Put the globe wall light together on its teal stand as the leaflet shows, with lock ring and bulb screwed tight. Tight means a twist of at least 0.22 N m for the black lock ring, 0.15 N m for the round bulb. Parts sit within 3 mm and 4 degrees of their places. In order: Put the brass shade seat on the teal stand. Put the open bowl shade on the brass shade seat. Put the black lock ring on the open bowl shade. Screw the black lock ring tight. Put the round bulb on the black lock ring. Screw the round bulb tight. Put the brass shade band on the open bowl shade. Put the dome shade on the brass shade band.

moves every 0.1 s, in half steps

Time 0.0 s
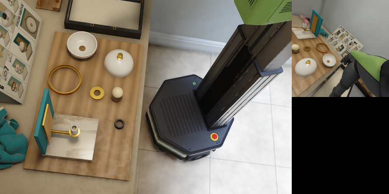C564 R526768483500600500404500473096t515488623i521606624m504606625r487607622e548655525

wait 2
Ri501500500r500489501
Ri502500500m501500500r500458494
Ri502500500m502500500r502437467
Rr503451448
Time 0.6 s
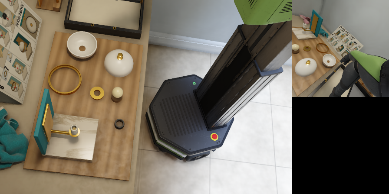C564 R526768483500600500404500473096t515488623i523605624m505606625r488561612e548655525

Rr502480459
Rr501497481
Rr500499493
Rr500500494
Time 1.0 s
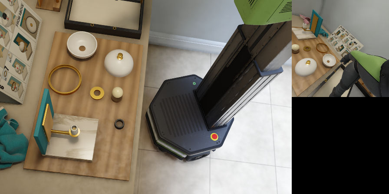C564 R526768483500600500404500473096t515488623i523606624m506606625r490540570e548655525

B502500505
B508500518
R499500499 B516501536
R494502494 B523501552
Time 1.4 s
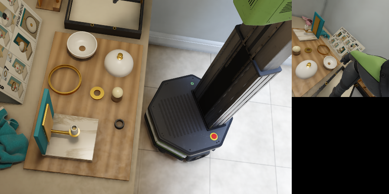C564 R523768477499600499405499468096t515488623i523606624m506606625r490540566e542655520

B528502564
B531502569
B531502570
R504498499 B529502564
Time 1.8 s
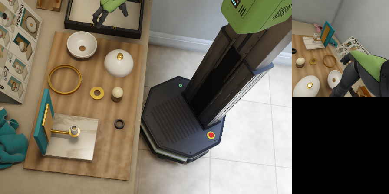C564 R507768448500600500413500451096t515488623i523606624m506606625r490540566e519655494

B524501555
B518501539
B510500521
R503498506
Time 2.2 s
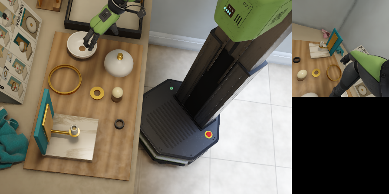C564 R501768428500600500420500441096t515488623i523606624m506606625r490540566e507655475

R503498508
hold
hold
R499500496
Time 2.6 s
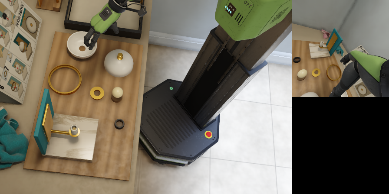C564 R501768430500600499419500441096t515488623i523606624m506606625r490540566e507655476

hold
hold
hold
hold
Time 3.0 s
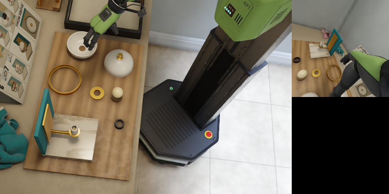C564 R501768429500600500419500441096t515488623i523606624m506606625r490540566e507655476

hold
R497500509496498496500t500505501i500492501m500495500
R495500517490494493500t500512501i500485501m500488500
R498500525486492495500t500512501m500488500
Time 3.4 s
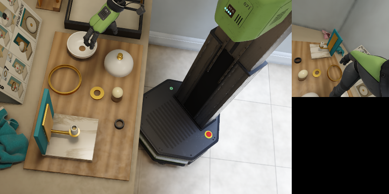C564 R501768430503600497421500439090t515494624i523596626m506600625r490540566e508657485

R503500525483490497500t500506500i501496500m500490500
R506502520482490499500t500505500i501499500
R507504513482492502500t500505500i500497500m500499500
R509506508483494506500t500511501i499493500m500497500r500500498
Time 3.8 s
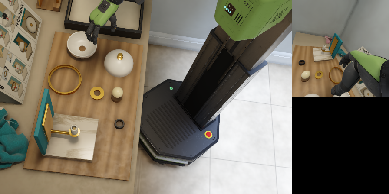C564 R502769434504599485425493435073t515503624i524590625m506591625r490540566e516671510

R509508506482496510500t500501500i499500500m500499500r500500501
R506510506482498513500i500502500r500500501
R504510504483500514500
R503510503486502514500t500498500
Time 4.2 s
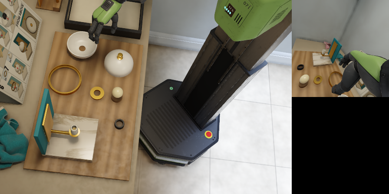C564 R502770435496596473427479435070t515504624i523590625m506590625r490540566e529691527

R501514499487506516500
R499516499489508517500
R496518499492510517500
R493522499495514517500
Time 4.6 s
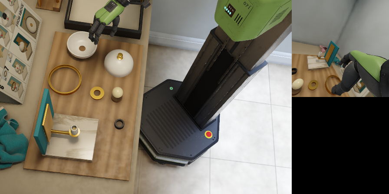C564 R502773435484593466427466441071t515504625i523590625m506590625r490540566e546713533

R491526497499516516500
R490532496502518513500
R487538493506518511500
R486546489507520507500
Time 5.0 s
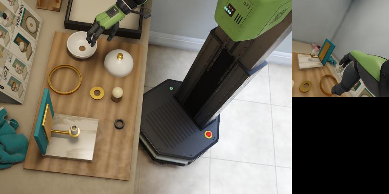C564 R499780434471591470424459449071t515504625i523590625m506590625r490540566e563737527

R486552483511520503500
R490560473514520497500
R491568463517516488500
R494576446517512483500
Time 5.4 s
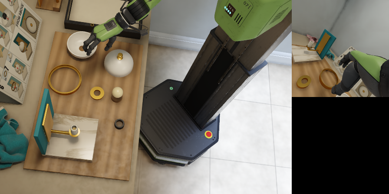C564 R497792430470594482417465457071t515504625i523590625m506590625r490540566e576759507

R495578434518506479500
R499574424518500473500
R505566418517496471500
R509552419512492473500
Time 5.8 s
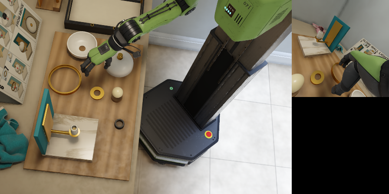C564 R497807415487599494412486455071t515504625i523590625m506590625r490540566e578770478

R510538429510490479500
R508524449507492484500
R505514466504494490500
R503506483
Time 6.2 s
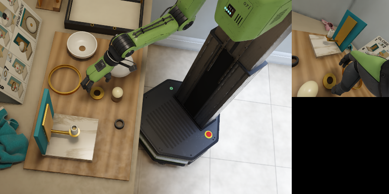C564 R499813404499600500414499449071t515504625i523590625m506590625r490540566e575771464

hold
R503500500500500500500
hold
R500500500
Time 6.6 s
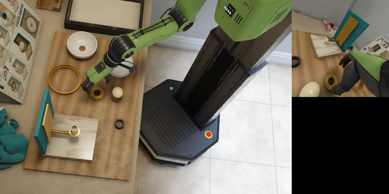C564 R499813404500600500414500449071t515504625i523590625m506590625r490540566e575771463

hold
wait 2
R499518501
R497538503
R499554504
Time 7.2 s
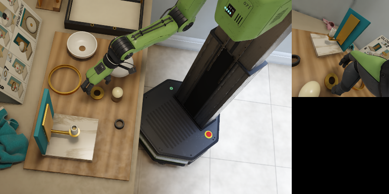C564 R499817404500600500414500449071t515504625i523590625m506590625r490540566e575771463

R500556506
R500546506
R500532503
R499516501
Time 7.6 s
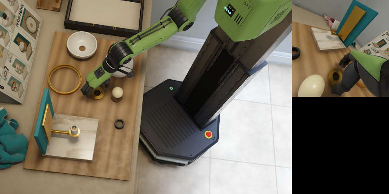C564 R499826405500600500414500449071t515504625i523590625m506590625r490540566e575771463

hold
hold
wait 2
R501502499
R501506499
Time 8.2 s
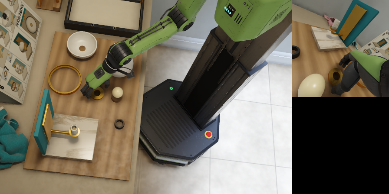C564 R499827405500600500414500449071t515504625i523590625m506590625r490540566e575771463

R501510499
R500510497
R500512497
R500512500
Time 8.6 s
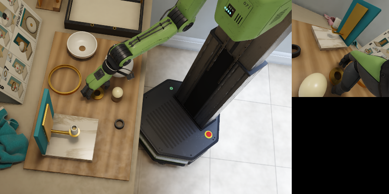C564 R499829404500600500414500449071t515504625i523590625m506590625r490540566e575771463

R501512501
R500512500
R500512500
R499510499500500500500
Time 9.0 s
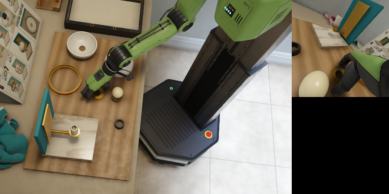C564 R499832404500600499414499448071t515504625i523590625m506589625r490540566e575771462

R500512500m501501500
R500500500
Rm501503501
R500500500
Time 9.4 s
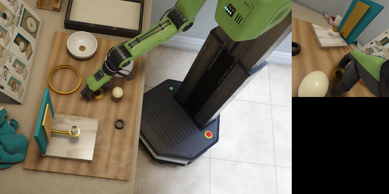C564 R498832405500600500414500449071t515503625i523590625m507590625r490540566e575771462

hold
hold
hold
R501500499
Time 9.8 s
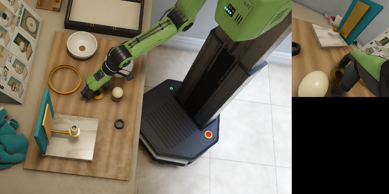C564 R499832405500600499414499449072t515503625i523590625m507590626r490540566e575771462

R501498499t500503500i500496500m500497500
Rt500504500i500495500m500495500
Rt500504500i500495500
Rt500504500i500495500m500495500
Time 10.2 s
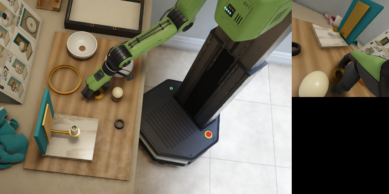C564 R499831405500600500414500449063t515507625i523585625m507586626r490540566e575771462

Rt500504500i500495500m500495500
Rt500504500i500495500m500495500
Rt500504500i500495500m500495500
Rt500504500i500495500m500495500
Rt500499500i500501500m500494500
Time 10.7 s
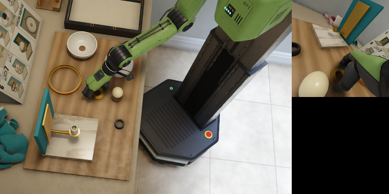C564 R499831404500600500414500448053t515511625i524579626m507579626r490540566e575771462

Rt500504500i500499500m500498500
Rt500512499i500495499m500496498r500500498
Rt501520498i499491499m499493498r500500497
Rt501520498i499491499m499492498r500500497
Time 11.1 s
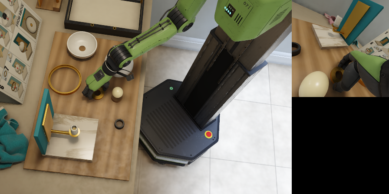C564 R499831404500600500414500448051t515512625i524578625m506578625r490540564e575771462

R500496500t501521497i499490499m500490498r500500497
R500478497t501520497i499489499r500500497
R494458492r500500497
R486442478500498500500r500501497
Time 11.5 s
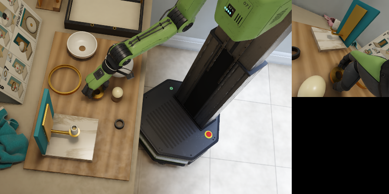C564 R498826403500600500414500448050t515513625i524578626m507578625r490540560e575771462

R475436459500496500500
R467434437500492500500r500501497
R461436423501488499500
R459434416501488499500
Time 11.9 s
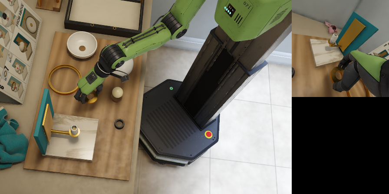C564 R491813391500600500418500443050t515513625i524578626m507578625r490542557e568770452

R462432416499486499500r500501499
R466430420500486500500
R469430420500484500500
R471436416500484500500
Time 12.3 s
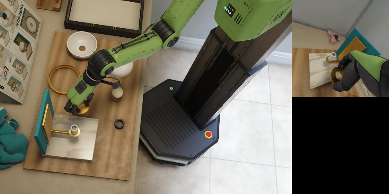C564 R484799374501600500424501435050t515513625i524578626m507578625r490542556e557763438

R473448410499482501500
R478472414499484501500
R482496424499486501500
R491514449500490500500
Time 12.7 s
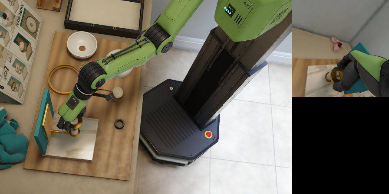C564 R480795358500600500432500427050t515513625i524578626m507578625r490542556e549754425

R498518473
R501512490
hold
R501500499499500501500
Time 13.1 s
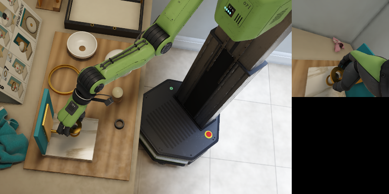C564 R480797356500600500432500426050t515513625i524578626m507578625r490542556e548752422

hold
R500500500
hold
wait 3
R501504501
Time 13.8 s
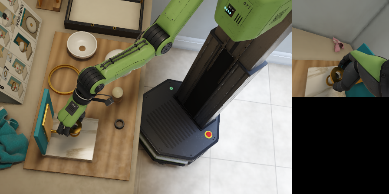C564 R479797355500600500433500426050t515513625i524578626m507578625r490542556e548752422

R503508500
R503512500
R501512499
R503512500
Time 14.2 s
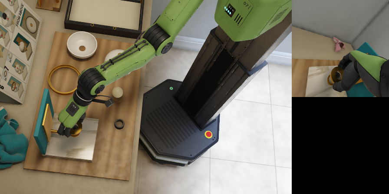C564 R480799355500600500433500426050t515513625i524578626m507578625r490542556e548752423

R501510499
R500510500
R500510500
R500512500
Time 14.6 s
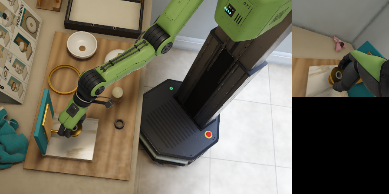C564 R480801355500600500433500426050t515513625i524578626m507578625r490542556e548753423

R500512500
R500510500
R501510501
R501512501
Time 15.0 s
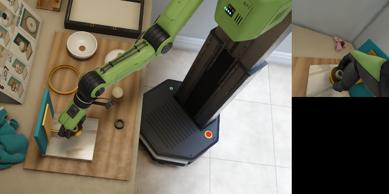C564 R480804355500600500432500426050t515513625i524578626m507578625r490542556e548753423

R500512500
R499510501500502500500
R499510501
R501512501
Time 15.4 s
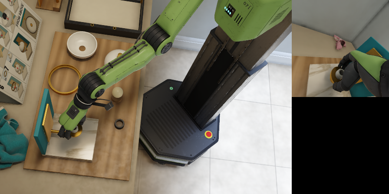C564 R480806355500600500432500427050t515513625i524578626m507578626r490542556e548753423

R500512500
R500512500
R500512500
R501512501
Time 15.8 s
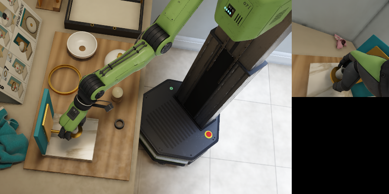C564 R480809355500600500432500427050t515513625i524578626m507578626r490542556e548752423

R500512503
R500512503
R499510501
R501508501
